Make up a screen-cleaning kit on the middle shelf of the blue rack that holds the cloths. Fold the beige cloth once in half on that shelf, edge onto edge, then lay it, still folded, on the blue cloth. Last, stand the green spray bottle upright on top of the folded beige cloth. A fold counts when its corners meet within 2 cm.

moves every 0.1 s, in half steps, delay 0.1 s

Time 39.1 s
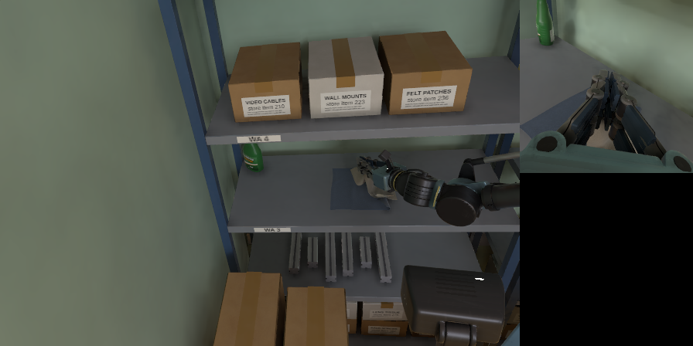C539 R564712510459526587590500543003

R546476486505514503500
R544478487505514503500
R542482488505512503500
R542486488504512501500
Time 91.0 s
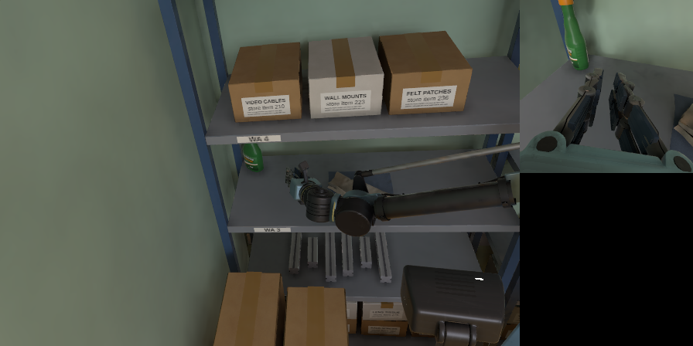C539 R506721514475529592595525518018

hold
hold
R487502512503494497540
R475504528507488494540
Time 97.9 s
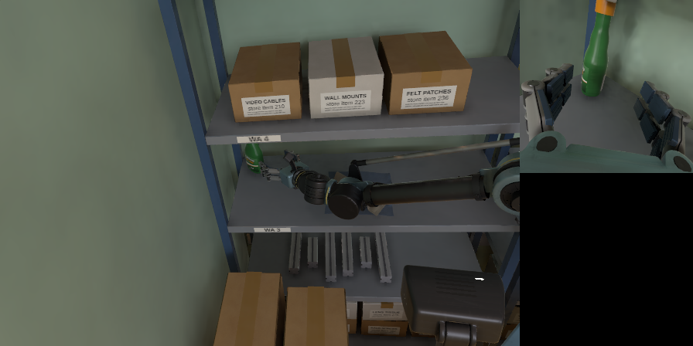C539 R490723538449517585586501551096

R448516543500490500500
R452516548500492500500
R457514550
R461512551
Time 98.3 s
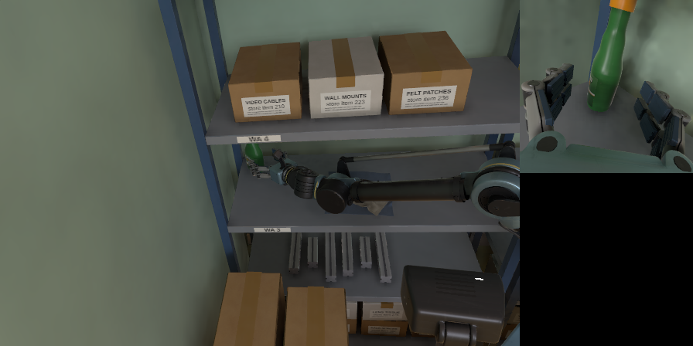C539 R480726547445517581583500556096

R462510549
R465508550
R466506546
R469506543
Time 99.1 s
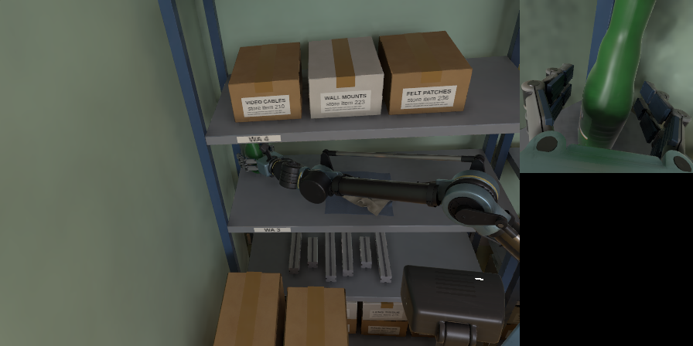C539 R470729562444517581582500557096

R497500497500500500460
R498500499500500500460
R499500498500500500460
R499500498500500500460
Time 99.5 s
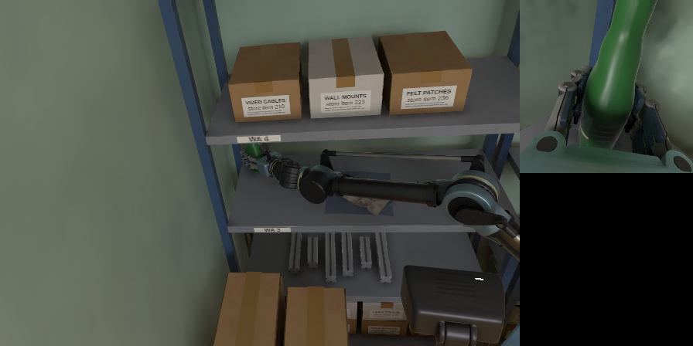C539 R470729562444517581582500557049

R499500498500500500490
R499500498500500500490
R499500498500500500490
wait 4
R503490495
R505480490499502498500
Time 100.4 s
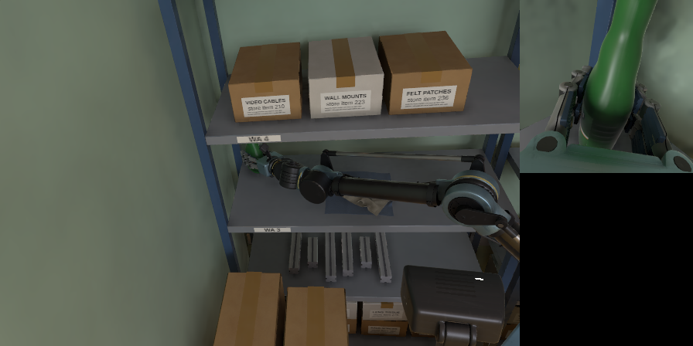C539 R470729562444517581582500557049

R508470485501504498500
R506472484
R503480491
R501490496
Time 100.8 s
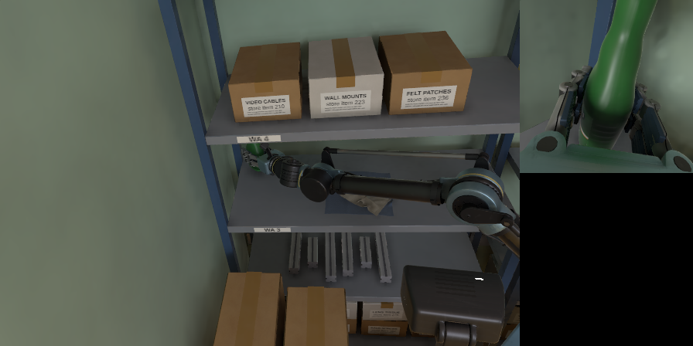C539 R471724559446517582583499555049

hold
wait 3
R500496500
hold
hold
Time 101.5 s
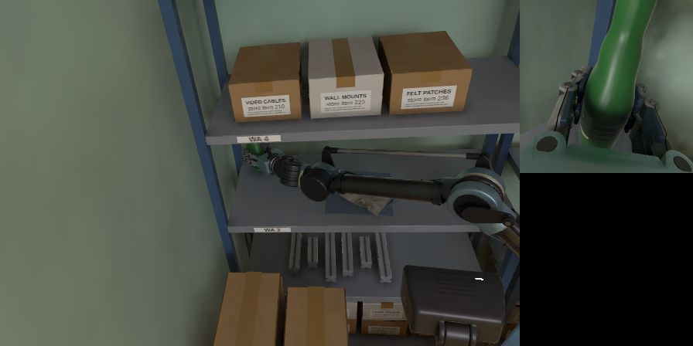C539 R472724560446517582583499555049

hold
R509496481500504500500
R522494460498508501500
R537490435498512501500
R547492428500516500500
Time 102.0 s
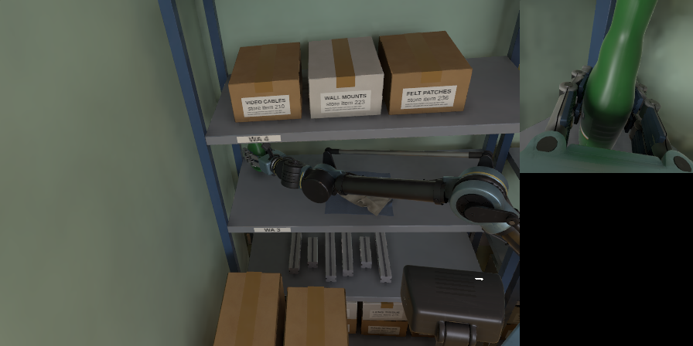C539 R474723556448517583585500553049

R555490419500516500500
R561490424499514498500
R569486431498510499500
R576486440
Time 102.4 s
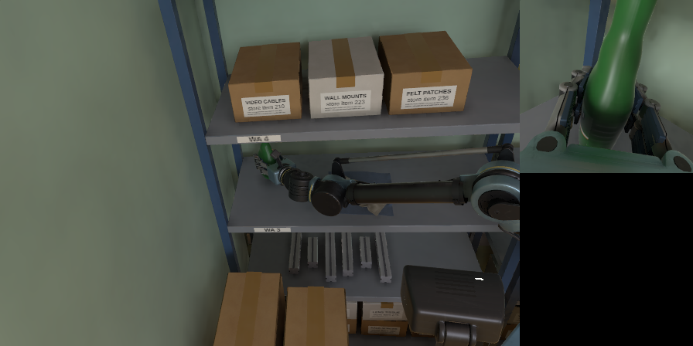C539 R485722542456517588589500545049

R582486446500504500500
R583486448
R583484448
R585484450498502499500
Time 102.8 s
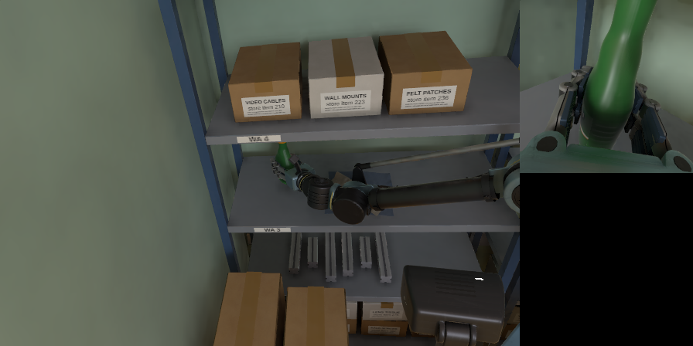C539 R500719531458517589591500542049

R586486452
R588488457499500498500
R590490465500498500500
R594492472500496500500
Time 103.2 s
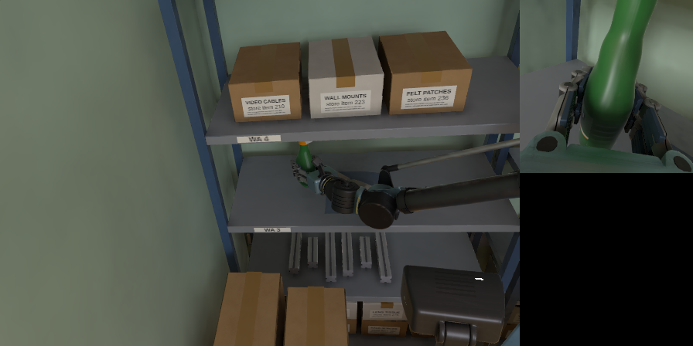C539 R517717522459517589591500542049

R596494480500494500500
R595496484499492498500
R590498486499492498500
R581502486500492500500
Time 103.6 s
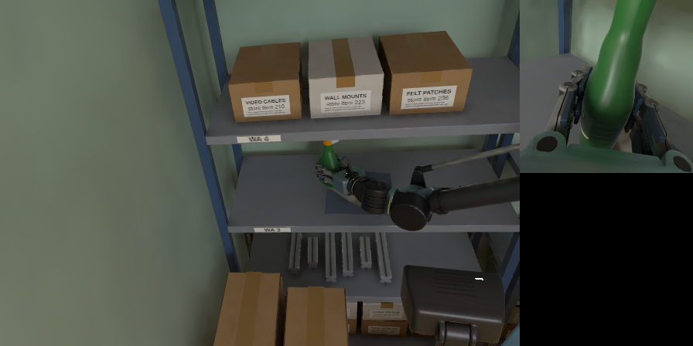C539 R536716517455517587589500546049

R569504488500494500500
R560508491500496500500
R550510492499496498500
R544510493499496498500
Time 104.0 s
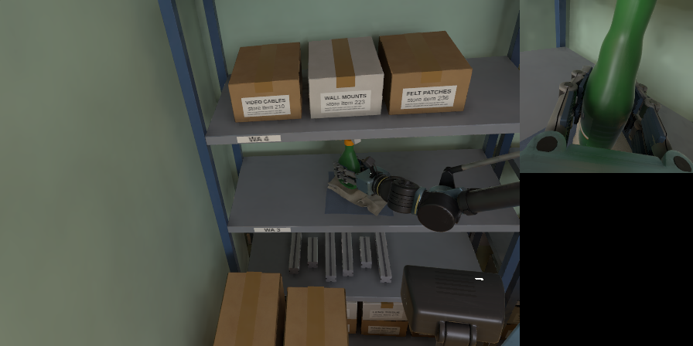C539 R551717515450517585586500550049

R525506495
hold
hold
hold
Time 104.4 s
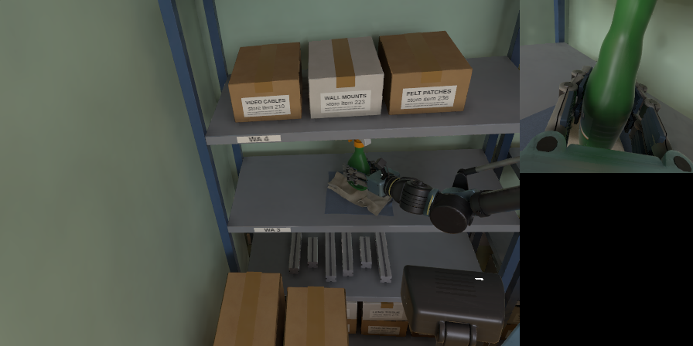C539 R558719514449517584585500552049

hold
R500510500
R500524500
R498532501
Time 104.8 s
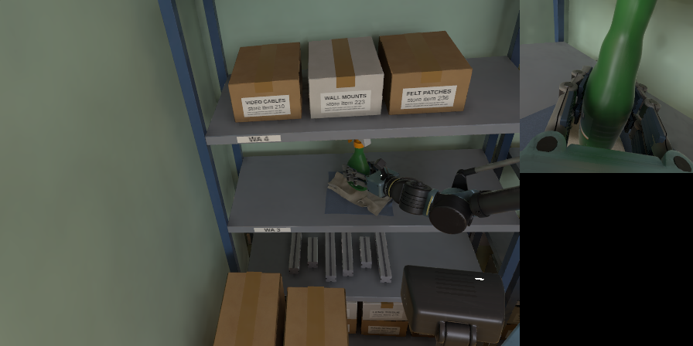C539 R558720515449517584586500552049

R498530499
R499520498498500501500
hold
R499498498
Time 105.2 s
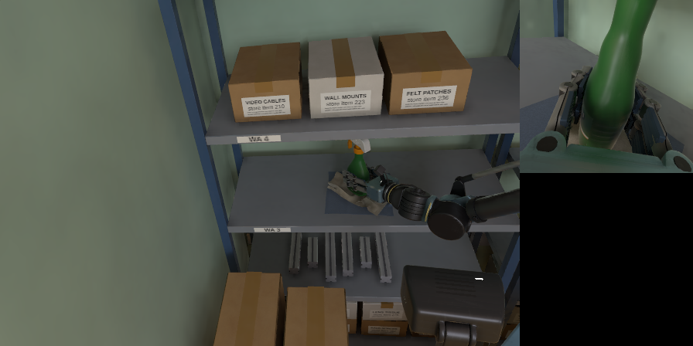C539 R558726515449517584586500552049

hold
hold
R498500499
R498506499
R498510499
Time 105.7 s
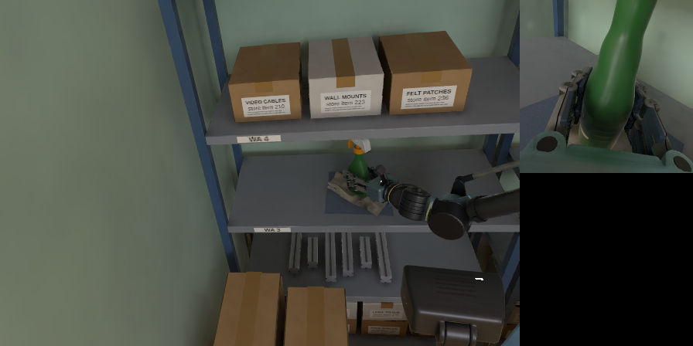C539 R558726515449518584586501552049

R499510498
R499510498
R498510499
R499496498
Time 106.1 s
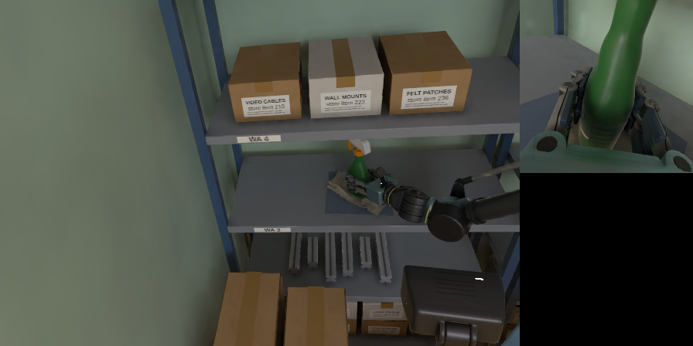C539 R558728515449517584585501552049

R499496498
hold
hold
hold
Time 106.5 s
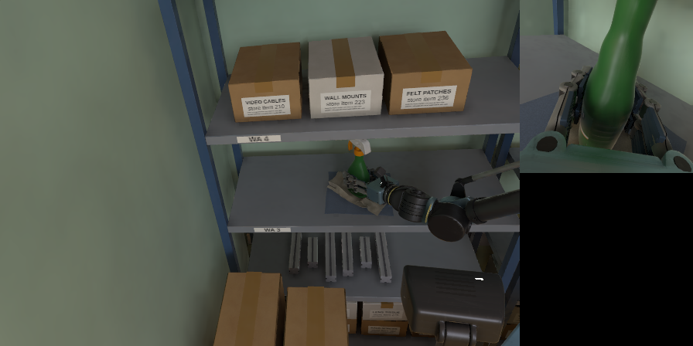C539 R558728515449518584586501552049

hold
R498500499
R498502499500500500530
hold
hold
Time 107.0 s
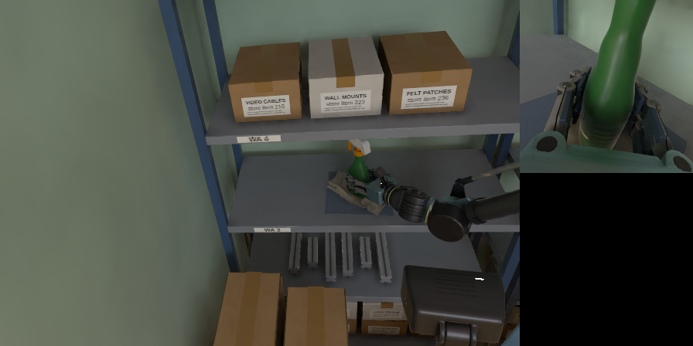C539 R558728515449518584586501552060

hold
hold
hold
R506498484
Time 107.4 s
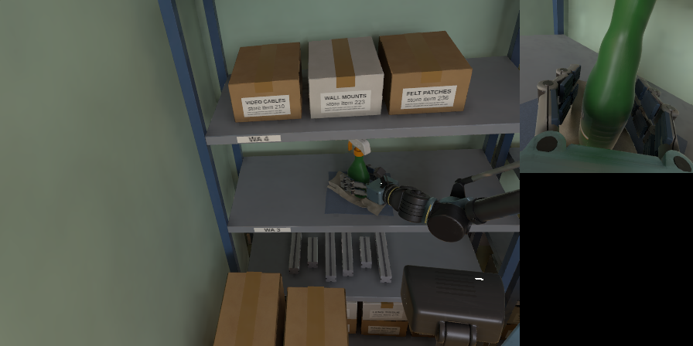C539 R558728515449518584586501552079

R515496466
R526496453
R530496447
R532494445
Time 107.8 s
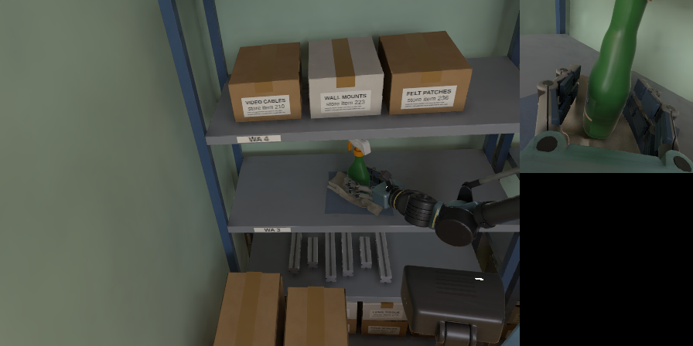C539 R562728509449518584586501552079

R531490443
R534486440
R540482430
R545476420
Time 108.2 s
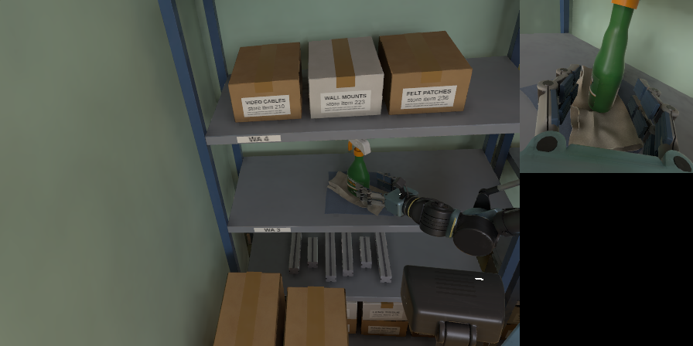C539 R569725497449518584586501552079

R550472414
R550472414
R547474419
R537480435
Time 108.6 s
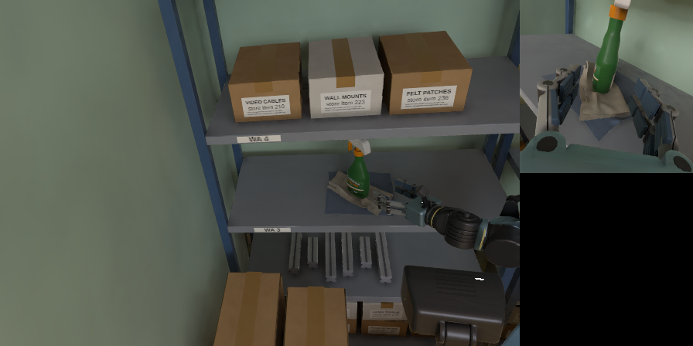C539 R579720480449518584586501552079

R526484455
R510492476
R502496491
hold
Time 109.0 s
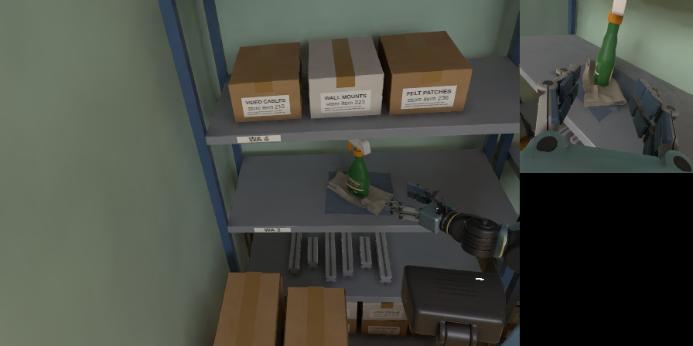C539 R584717472449518584586501552079

hold
hold
hold
hold
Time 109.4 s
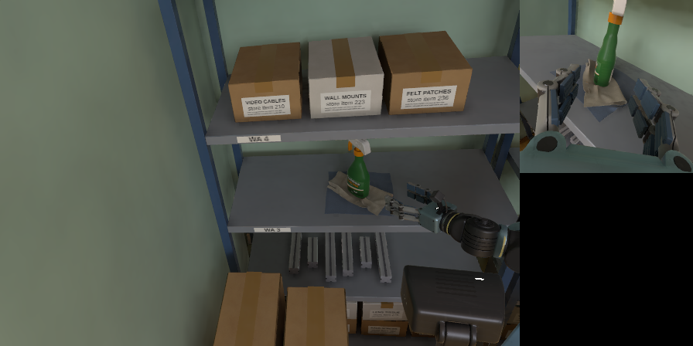C539 R584717472449518584586501552079

hold
hold
hold
hold
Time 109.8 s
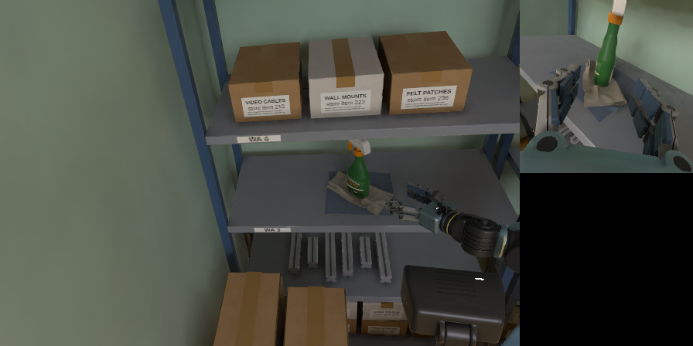C539 R584717472449517584586501552079

done
